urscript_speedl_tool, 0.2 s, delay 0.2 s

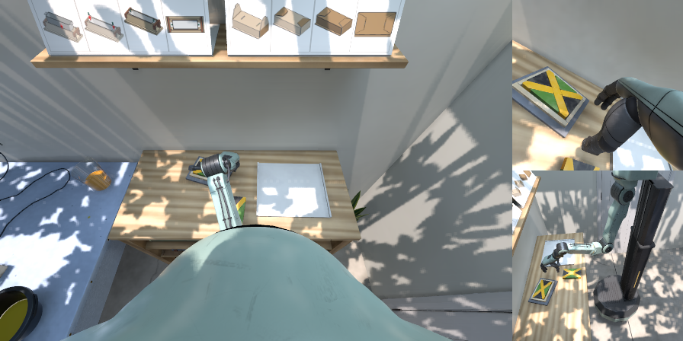R -129 769 504, 0 100 0, 22 0 98, 78, tips 19 7 149, 31 105 150, 8 104 150, -13 49 79. Base. Head 0 56. Camera 891, 0 83 56, 100 0 0

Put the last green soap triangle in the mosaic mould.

speedl(in_tool([-0.101, -0.031, -0.089, 0.00, 0.00, 0.00]), a=5)
rq_move(22)
set_thumb([0.000, -0.036, 0.000])
set_index([0.000, 0.038, 0.000])
set_middle([0.000, 0.034, 0.000])
set_ring([0.000, 0.000, 0.000])
set_base([0.000, 0.000, 0.00])
set_head([0.00, 0.00])
